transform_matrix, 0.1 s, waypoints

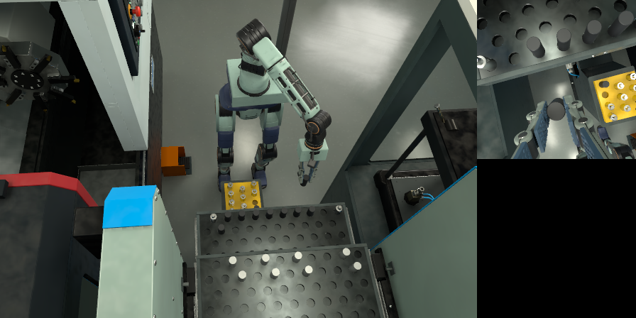R 545 118 358, 26 -2 -97, -5 -100 0, 24. Base. Camera 1144 -276 1723, -46 10 -88, 13 99 4
matrix: 0.966 -0.052 0.255 0.545 -0.049 -0.999 -0.018 0.118 0.256 0.005 -0.967 0.358; gripper: 0.024
base: 0.000 0.000 0.000

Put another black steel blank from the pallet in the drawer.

matrix: 0.963 -0.050 0.264 0.575 -0.050 -0.999 -0.008 0.140 0.264 -0.005 -0.965 0.378; gripper: 0.014
